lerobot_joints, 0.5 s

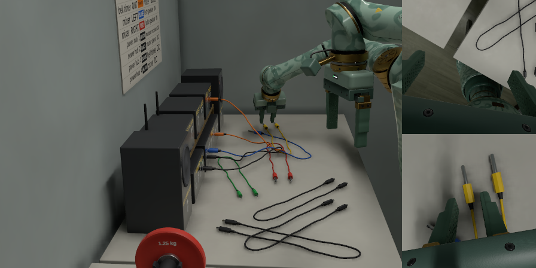R joints 64 102 -78 84 88 -73 112, 301 -773 43, -5 -50 -87, -99 11 0, 30. L joints 147 43 -111 102 161 -115 93, 471 213 302, 0 0 -100, 0 -100 0, 110. Torso joints 231. Base. Camera 934 1148 622, -19 -94 -30, -98 21 -4
{"right_j1.pos": 64.3, "right_j2.pos": 102.3, "right_j3.pos": -77.9, "right_j4.pos": 83.8, "right_j5.pos": 88.4, "right_j6.pos": -73.1, "right_j7.pos": 111.6, "right_grip.pos": 27, "left_j1.pos": 146.7, "left_j2.pos": 42.7, "left_j3.pos": -110.8, "left_j4.pos": 102.1, "left_j5.pos": 161.1, "left_j6.pos": -115.4, "left_j7.pos": 93.0, "left_grip.pos": 100, "t1.pos": 231.5, "forward.pos": 0.0, "left.pos": 0.0, "turn_left.pos": 0.0}

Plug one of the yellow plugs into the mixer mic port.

{"right_j1.pos": 62.7, "right_j2.pos": 99.0, "right_j3.pos": -80.5, "right_j4.pos": 78.4, "right_j5.pos": 87.1, "right_j6.pos": -67.4, "right_j7.pos": 109.1, "right_grip.pos": 27, "left_j1.pos": 146.7, "left_j2.pos": 42.7, "left_j3.pos": -110.8, "left_j4.pos": 102.1, "left_j5.pos": 161.1, "left_j6.pos": -115.4, "left_j7.pos": 93.0, "left_grip.pos": 100, "t1.pos": 231.5, "forward.pos": 0.0, "left.pos": 0.0, "turn_left.pos": 0.0}
